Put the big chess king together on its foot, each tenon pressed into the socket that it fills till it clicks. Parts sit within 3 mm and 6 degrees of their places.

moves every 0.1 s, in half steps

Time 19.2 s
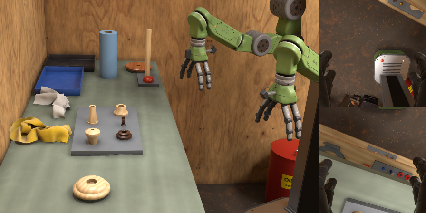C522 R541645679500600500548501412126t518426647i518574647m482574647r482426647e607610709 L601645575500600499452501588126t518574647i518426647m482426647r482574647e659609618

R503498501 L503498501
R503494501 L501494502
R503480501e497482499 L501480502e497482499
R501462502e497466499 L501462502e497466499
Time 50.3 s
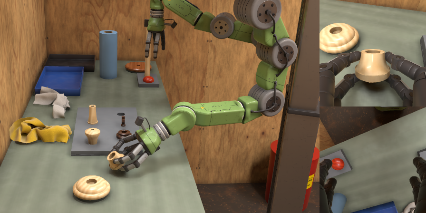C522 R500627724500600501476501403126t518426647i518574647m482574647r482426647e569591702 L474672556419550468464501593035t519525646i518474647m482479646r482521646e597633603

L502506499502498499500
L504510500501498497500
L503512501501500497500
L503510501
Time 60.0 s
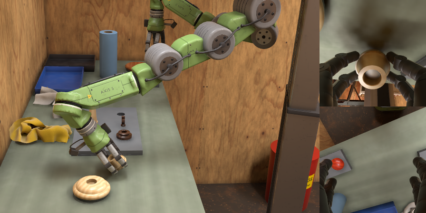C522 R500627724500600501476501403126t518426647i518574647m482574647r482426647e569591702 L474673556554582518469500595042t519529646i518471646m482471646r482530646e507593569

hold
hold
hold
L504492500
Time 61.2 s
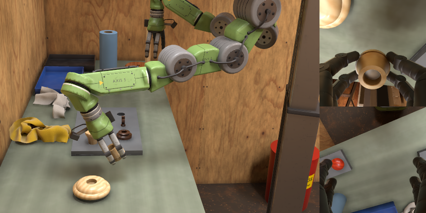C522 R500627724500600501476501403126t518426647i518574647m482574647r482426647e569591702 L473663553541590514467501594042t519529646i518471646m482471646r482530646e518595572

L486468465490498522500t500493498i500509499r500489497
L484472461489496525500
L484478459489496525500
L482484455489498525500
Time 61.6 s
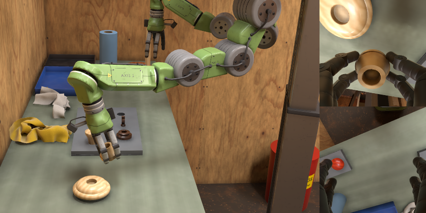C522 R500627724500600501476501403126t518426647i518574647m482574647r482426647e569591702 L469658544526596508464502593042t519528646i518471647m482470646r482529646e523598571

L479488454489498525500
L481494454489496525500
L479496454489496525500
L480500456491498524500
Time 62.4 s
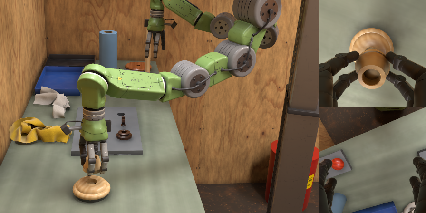C522 R500627724500600501476501403126t518426647i518574647m482574647r482426647e569591702 L459660526497600496460503592042t519528646i518470647m482470646r482529646e527605567

L496520491
L501518497
L502512499500500500500
L504510500
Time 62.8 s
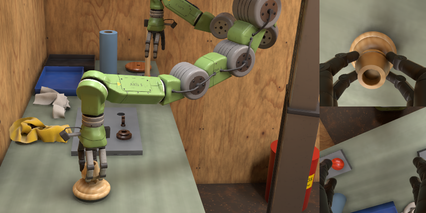C522 R500627724500600501476501403126t518426647i518574647m482574647r482426647e569591702 L459664525497600496460502592042t519528646i518470647m482470646r482529646e527606566

L503504501
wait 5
L503498501
hold
Li501510497m501512497
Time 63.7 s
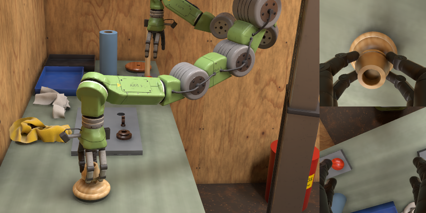C522 R500627724500600501476501403126t518426647i518574647m482574647r482426647e569591702 L459665525497600496460503592042t519528646i518470647m482470646r482529646e527606566

hold
hold
L502500504496500502500
hold
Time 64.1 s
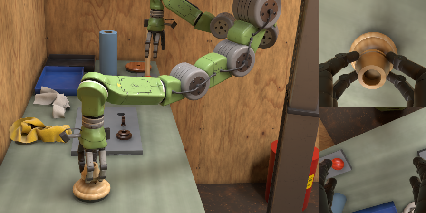C522 R500627724500600501476501403126t518426647i518574647m482574647r482426647e569591702 L459665525497600495460503592042t519528646i518471646m482471646r482529646e527606566

L503502503496500502500
L503502501t499493498i501509498m501512497r501489497
L503504501i501509498m501512497r501489497
L501504502i501509498m501512497r501489497
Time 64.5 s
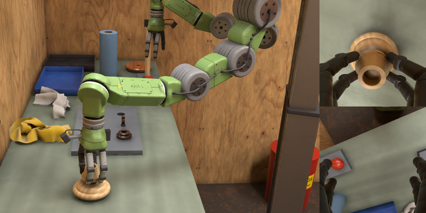C522 R500627724500600501476501403126t518426647i518574647m482574647r482426647e569591702 L459666525496600494460504592042t518529646i518471646m482471646r482529646e528607567

L501504502i501509498m501512497r501489497
L502504504i501509499m501512498r501489498
L503504503
L503506503i501510498m501511497r501490498
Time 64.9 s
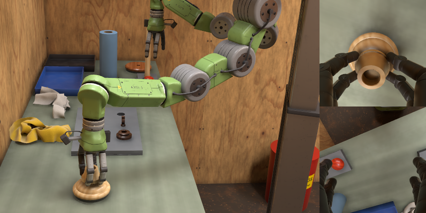C522 R500627724500600501476501403126t518426647i518574647m482574647r482426647e569591702 L459668525496600494460504592042t518528646i518470647m482470646r482529646e528608567

L501506502i501510498m501513497r501490498
L501502502
Li501510498m501512497r501490498
hold
L501502502
hold
Lt500492498i501514497m501516496r501487497
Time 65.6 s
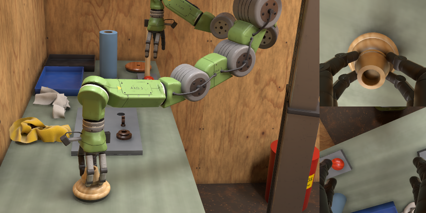C522 R500627724500600501476501403126t518426647i518574647m482574647r482426647e569591702 L458668525496600494460504592042t518528646i518470647m482470646r482529646e528608567

L503504501t500486496i501522493m501524492r501479494
Lt500483495i501526492m501528491r501475492
L503506501i501525492m501527491r501475492
L503508503i501525492m501527491r501475492
L503510503i501525492m501527491r501475492
L503512501i501525492m501527491r501475492
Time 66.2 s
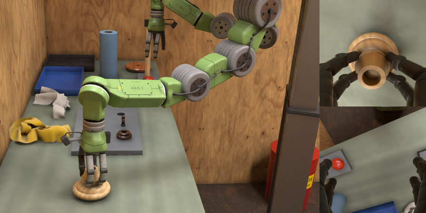C522 R500627724500600501476501403126t518426647i518574647m482574647r482426647e569591702 L458668525495600494460504592040t519527646i518471646m482471646r482528646e528608567

L503514501
L503516501
hold
L503518501
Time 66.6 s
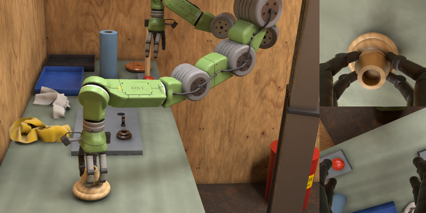C522 R500627725500600501476501403126t518426647i518574647m482574647r482426647e569591702 L458668525495600494460504592040t519527646i518471646m482471646r482528645e527608567

Li501525492m501526492r501476493
hold
Li501525492m501526491r501476493
hold
Lt499488496i501519494m501520494r501481495
L503512501t500496499i500507499m500507499r500493499
L503508501t500501500i500499500m500499500r500500501
L503504501t500501500i500499500m500499500r500501500
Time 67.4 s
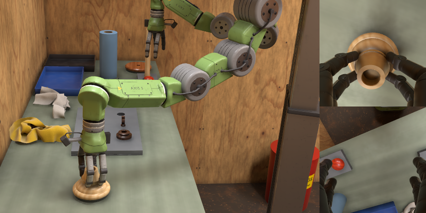C522 R500627725500600501476501403126t518426647i518574647m482574647r482426647e569591702 L458668525495600494460503592042t519528646i518470646m482470646r482529645e527608567

L503500501t500502500i500499500m500499500r500502501
L503496501501500497500t500502500i500499500m500499500r500503501
L503490501503500497500t500504500i500498500m500498500r500505501
L502484499505500496500i500498500m500497500
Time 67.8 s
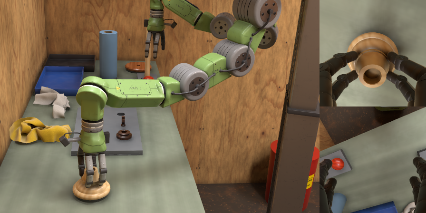C522 R500627724500600501476501403126t518426647i518574647m482574647r482426647e569591702 L458668525497600495461503592047t519531646i518468647m482467646r482532646e527607566

L504482500505500496500t500502500m500498500r500502500
L504484500505500498500t500501500m500499500
L503488501504500498500t500501500
Lt500502501i500499500
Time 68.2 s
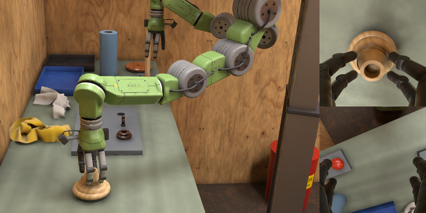C522 R500627724500600501476501403126t518426647i518574647m482574647r482426647e569591702 L459665525500600499461501592051t519533646i518466647m482466646r482534646e525604565

Lr500501501
hold
hold
L503500501502500499500t499494500i500506500m500505501r500494500
Lt499489500i500511500m500511501r500489500
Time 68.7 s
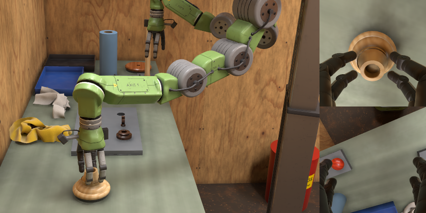C522 R500627724500600501476501403126t518426647i518574647m482574647r482426647e569591702 L458665525500600499461501592051t519534647i518466647m482466646r482534647e525603564

L503500501t500488500i500512500m500512500r500488500
Lt500489500i500512500m500512500r500488500
Lt500496499i500506499m500506499r500494499
Lt500491497i500512496m500512496r500488496
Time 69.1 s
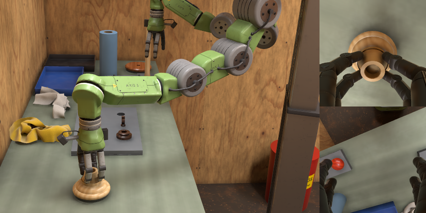C522 R500627724500600501476501403126t518426647i518574647m482574647r482426647e569591702 L458665525500600500461500592029t518522647i518477647m482477647r482523647e525603564

Lt500487494i500519492m500519492r500481492
Lt500490496i500515494m500515494r500484494
Lt500497499i500507498m500507498r500492498
Lr500493498
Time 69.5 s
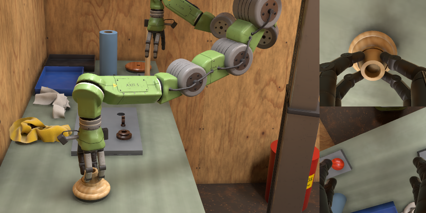C522 R500627724500600501476501403126t518426647i518574647m482574647r482426647e569591702 L459665525500600500461501592024t519519646i518479646m482479646r482521646e524603564

L503502503
L502504504
L503506503
L503508503
L503510503
hold
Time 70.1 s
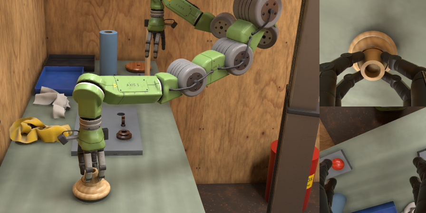C522 R500627724500600501476501403126t518426647i518574647m482574647r482426647e569591702 L459665525500600499461501592024t519519646i518479646m482479646r482521646e524603564

L503512503
L503514501
L503516501
L503518503
hold
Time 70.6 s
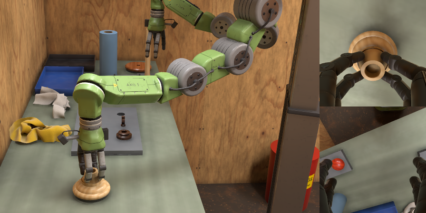C522 R500627725500600501476500403126t518426647i518574647m482574647r482426647e569591702 L459665525500600499461501592024t519519646i518479646m482479646r482521646e524603564

hold
L503514501
L503510503
L503506503
L503502503
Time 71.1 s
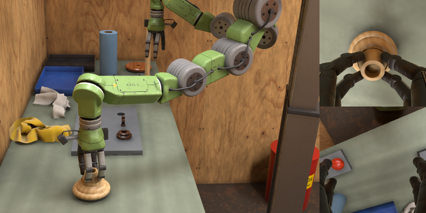C522 R500627724500600501476501403126t518426647i518574647m482574647r482426647e569591702 L459665525500600499461501592024t519519646i518479646m482479646r482521646e524603564

L503498503
L503496503
L503494503
L503492503
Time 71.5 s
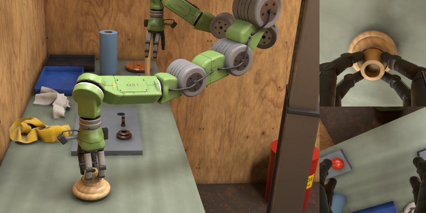C522 R500627724500600501476501403126t518426647i518574647m482574647r482426647e569591702 L459665525500600500461500592024t519519646i518479646m482479646r482520646e525603564

hold
Lt499495499i500508498m500508498r500493498
Lt499494498i500510497m500509497r500492497
Li500511497m500510497r500490497
Lt500495498i500509497m500508497r500492497
Lt500498499i500503499m500503499r500498499
Lt500501500i500499500m500499500r500501500
Lt500502500i500498500m500498500r500502500
L503496501t500502500i500498500m500498500r500502500
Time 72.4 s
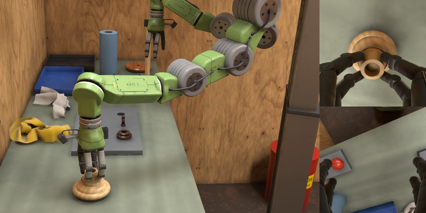C522 R500627724500600501476501403126t518426647i518574647m482574647r482426647e569591702 L459664525500600500461500592026t519520646i518478646m482479646r482520646e525603564

Lt500503500i500497500m500497500r500503500
Lt500506500i500494500m500494500r500506500
Lt500508500i500494500m500493500r500507500
Lt500506501i500495501r500506501
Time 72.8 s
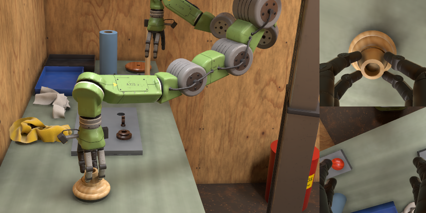C522 R500627724500600501476501403126t518426647i518574647m482574647r482426647e569591702 L459664525500600500461500592037t519526646i518473646m482474646r482525646e525603564

Lt500504501r500504501
hold
L503496503
L503492503r500501500
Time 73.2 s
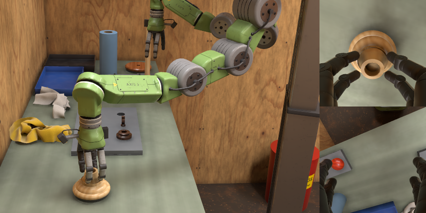C522 R500627724500600501476501403126t518426647i518574647m482574647r482426647e569591702 L459664525500600500461500592043t519530647i518471647m482471646r482529647e525603564

L503484501
L503476501m500499501
L503468501
L502460504
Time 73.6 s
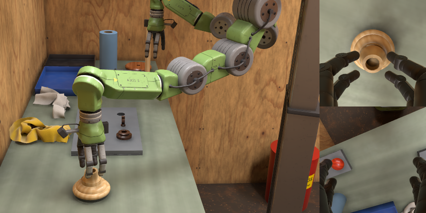C522 R500627724500600501476501403126t518426647i518574647m482574647r482426647e569591702 L459660525500600500461500592043t519530647i518471647m482470647r482530647e525601564

L499456518500504500500
L499456536500508500500
L498462558500510500500
L494468575500512500500
